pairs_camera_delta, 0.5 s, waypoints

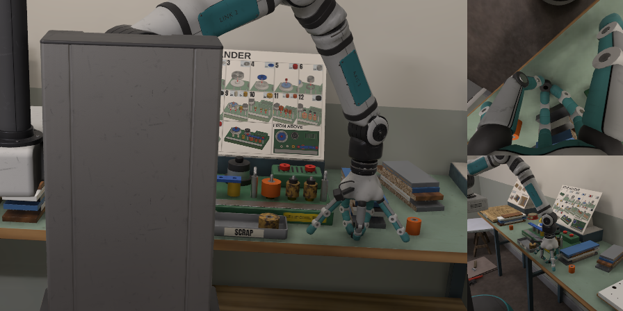R 286 178 1674, -5 95 30, 9 -30 95, 17, tips 0 -16 146, 107 -35 134, 10 14 146, -10 13 146, -107 -35 134. Base. Camera 646, 5 -95 -31

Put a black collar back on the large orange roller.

position x=-14 y=-50 z=-4 rotation rx=+0.0 ry=-0.5 rz=-0.1 grip=-15 thumb thumb_x=+0 thumb_y=+11 thumb_z=-6 index index_x=-11 index_y=+3 index_z=+8 middle middle_x=-6 middle_y=-9 middle_z=-5 ring ring_x=+7 ring_y=-8 ring_z=-5 little little_x=+7 little_y=+2 little_z=+6 | base forward=+0 left=+0 turn_left=+0.0
